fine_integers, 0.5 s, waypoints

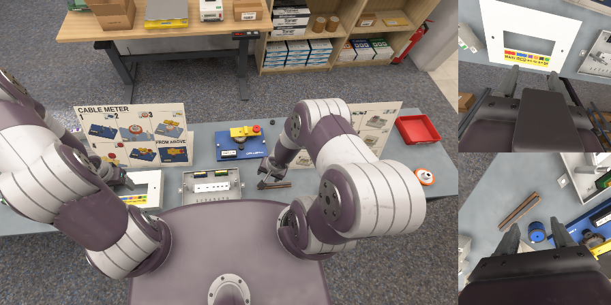R 312 -189 95, 11 0 -99, 48 87 6, 63. L 279 362 171, 0 0 -100, 1 -100 0, 64. Base. Camera 5 -4 909, 46 -4 -89, -8 -100 0
31169,-18887,9492,7637,29325,465,6293,27894,36233,17120,-31407,-99,42,6393,0,0,0

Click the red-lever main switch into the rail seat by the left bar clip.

30623,-23393,9929,9519,29478,-801,5692,27891,36232,17122,-31407,-100,43,6393,-15,13,-1
